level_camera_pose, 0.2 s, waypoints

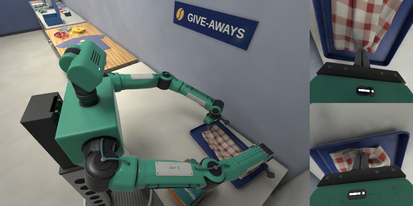R 535 928 400, -1 100 0, -88 0 -48, 4. L 383 891 687, 0 100 0, -88 0 -48, 2. Base. Camera 950, 0 69 73, 100 0 0
R634732350499600500412500452004 L596723422500600500412500452002 B500500500

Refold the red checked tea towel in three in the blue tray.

R634732350499600500412500452001 L596723422500600500412500452001
